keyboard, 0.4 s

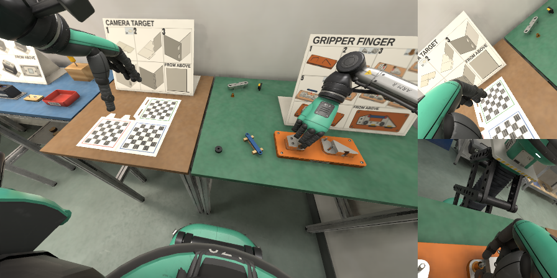R 301 373 264, -1 100 -2, -64 -2 -77, 7, tips 16 31 125, 15 63 125, 6 42 72, -10 41 65, -21 39 58. L -208 192 296, 0 100 0, -17 0 -99, 96, tips 15 12 123, 21 -106 124, 4 -106 125, -13 -107 122, -28 -104 102. Base. Camera 423, -2 80 60, 100 2 0

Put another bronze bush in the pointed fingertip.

R> r13 s1 middle 0 1 1 little 0 0 1
